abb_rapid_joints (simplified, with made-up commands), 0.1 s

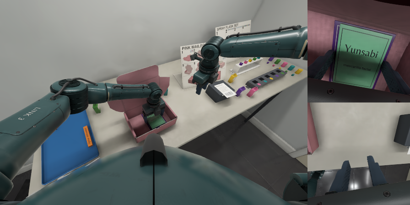R joints 106 36 -121 91 94 -72 11, 521 -228 202, 9 -14 -99, 64 -75 16, 34. L joints 71 6 -104 65 79 -68 93, 482 -1 20, 0 0 -100, 48 -88 0, 94. Torso joints 494. Base. Head 0 50. Camera 106 0 597, 64 0 -77, 0 -100 0
T_ROB_R: MoveAbsJ [105.9,36.3,-120.9,91.1,93.7,-71.9,11.5], v10, fine, tool0;
T_ROB_R: g_MoveTo 34.1;
T_ROB_L: MoveAbsJ [71.1,5.6,-104.1,64.9,78.8,-68.0,92.7], v10, fine, tool0;
T_ROB_L: g_MoveTo 93.7;
Set_torso [494.0];
Set_base [0.0,0.0,0.0];
Set_head [0.0,50.0];

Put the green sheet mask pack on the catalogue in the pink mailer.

T_ROB_L: g_MoveTo 96.2;
Set_base [0.1,-0.1,0.0];
Set_head [0.1,49.9];
